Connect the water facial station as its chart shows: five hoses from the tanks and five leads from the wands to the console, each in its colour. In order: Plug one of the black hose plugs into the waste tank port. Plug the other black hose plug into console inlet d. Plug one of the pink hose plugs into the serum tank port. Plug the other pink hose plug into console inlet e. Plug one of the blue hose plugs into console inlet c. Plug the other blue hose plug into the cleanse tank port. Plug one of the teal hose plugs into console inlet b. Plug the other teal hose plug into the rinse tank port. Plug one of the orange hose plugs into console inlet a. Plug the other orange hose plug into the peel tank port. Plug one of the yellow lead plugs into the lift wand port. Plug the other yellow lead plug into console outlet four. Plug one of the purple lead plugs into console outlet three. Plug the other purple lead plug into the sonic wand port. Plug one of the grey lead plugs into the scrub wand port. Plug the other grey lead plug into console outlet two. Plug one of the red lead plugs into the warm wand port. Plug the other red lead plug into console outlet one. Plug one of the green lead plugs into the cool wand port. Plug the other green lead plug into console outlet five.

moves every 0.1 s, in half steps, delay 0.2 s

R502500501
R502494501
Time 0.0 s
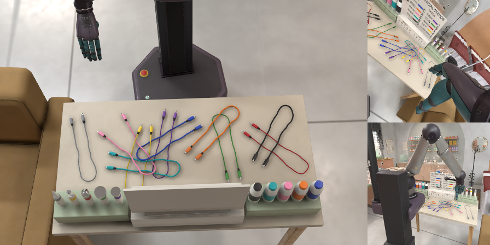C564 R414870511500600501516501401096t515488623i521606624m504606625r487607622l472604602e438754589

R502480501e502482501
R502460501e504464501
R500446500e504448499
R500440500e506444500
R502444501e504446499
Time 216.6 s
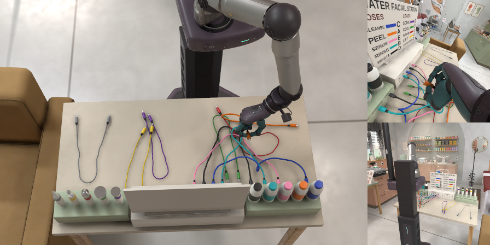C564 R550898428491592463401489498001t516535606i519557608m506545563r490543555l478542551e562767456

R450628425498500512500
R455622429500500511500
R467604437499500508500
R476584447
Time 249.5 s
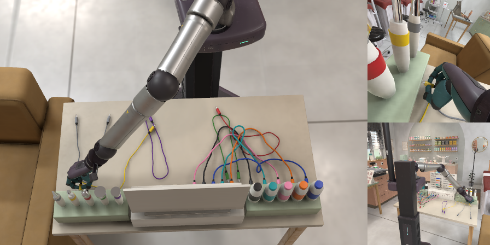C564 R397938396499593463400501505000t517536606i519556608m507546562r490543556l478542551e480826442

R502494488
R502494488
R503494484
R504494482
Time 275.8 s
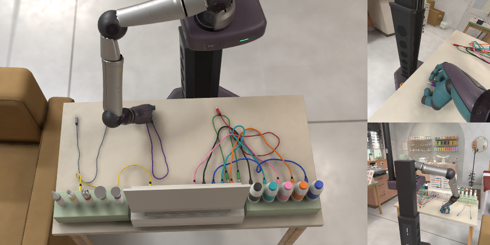C564 R450945480489593536596501527012t518528606i518567608m506543574r490540566l479539560e437826500

hold
R490502499
R477502494
R465502490
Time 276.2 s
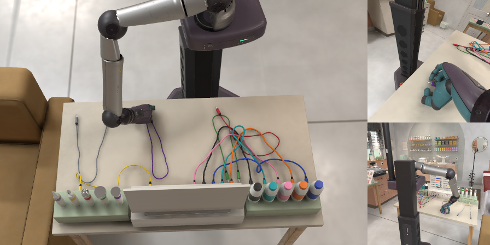C564 R450945480490593536596500527012t518528606i518567608m506543574r490540566l479539560e437826500

R464500487
R472494490
R482490491500496500500
R500488487500488500500
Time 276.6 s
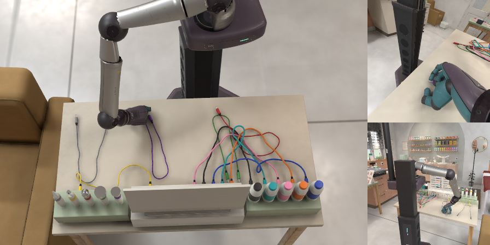C564 R445945478489593536596500527012t518528606i518567608m506543574r490540566l479539560e437828499

R516488480500478500500
R524492475500474500500
R523498476499476502500
R516508484500484500500
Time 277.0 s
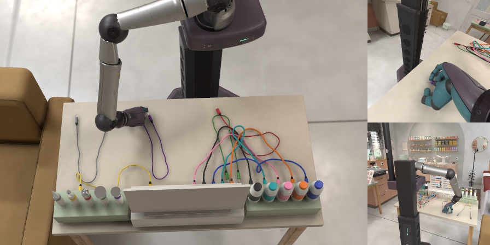C564 R444944476488593535595500532012t518528606i518567608m506543574r490540566l479539560e438827496

R509516493
R504514499500496500500
R502508501
hold
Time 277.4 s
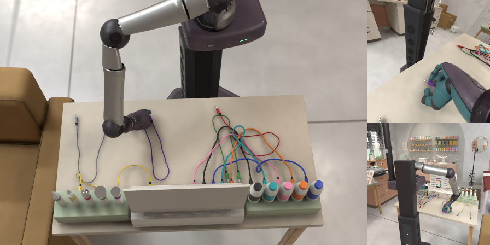C564 R447945472484593534590500543012t518528606i518567608m506543574r490540566l479539560e439828491

Rm500501501
hold
hold
hold
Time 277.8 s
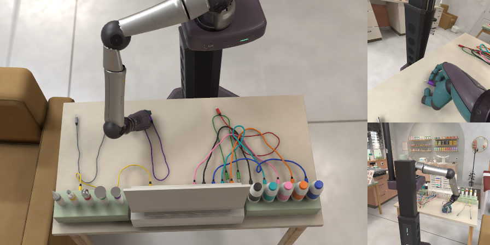C564 R447946472483593533590501544012t518528606i518567608m506543574r490540566l479539560e440828491

hold
R506494494
R510490489
R502492482
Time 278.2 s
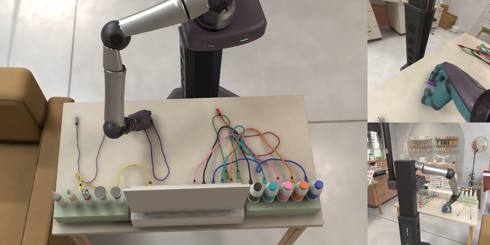C564 R447946472483593533590501544013t518528606i517567608m506544574r490540566l479539560e440828491

R491498482
R486504486
R488508492
hold
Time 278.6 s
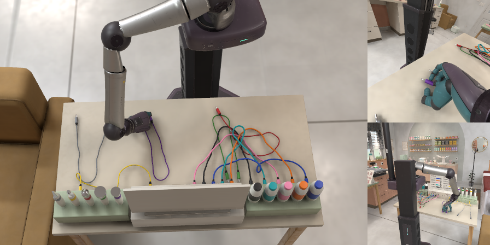C564 R447945470483593533590501543013t518528606i518567608m506544574r490540566l479539560e440828489

hold
hold
Rt500505500i501495500
hold
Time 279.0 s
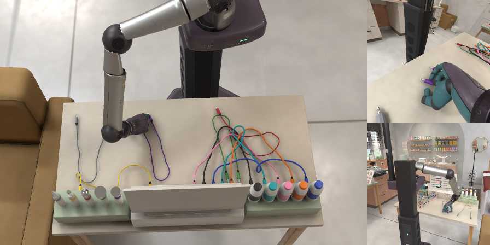C564 R445946469483593533590500544013t518528606i518567608m506544574r490540566l479539560e441830488

R499502502i500495500
Ri500495500
Ri500495500
Rt500502500i501495500
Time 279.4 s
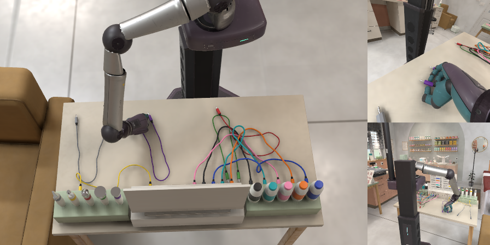C564 R445946468483593533590501544006t518532606i518562608m506544574r490540566l479539560e441830488

Rt500503500i501495500
Rt500499500i500499500
Rt500507497i501493496m500500498r500500498l500500499
Rt501515492i502487491m500500497r500500497l501500497
